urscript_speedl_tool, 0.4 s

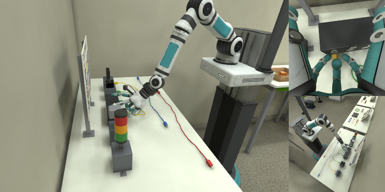R -88 539 840, -68 73 -5, 54 55 64, 93, tips 0 -119 127, 111 -36 130, 15 19 146, 12 -17 93, -24 -7 147. Base. Camera 597, 2 46 89, 100 -5 0

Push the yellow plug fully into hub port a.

speedl(in_tool([-0.010, 0.016, -0.013, 0.06, -0.04, -0.08]), a=5)
rq_move(104)
set_thumb([0.000, 0.000, 0.000])
set_index([0.000, 0.000, 0.000])
set_middle([0.000, 0.000, 0.000])
set_ring([0.000, 0.000, 0.000])
set_little([0.001, 0.001, -0.003])
set_base([0.000, 0.000, 0.000])
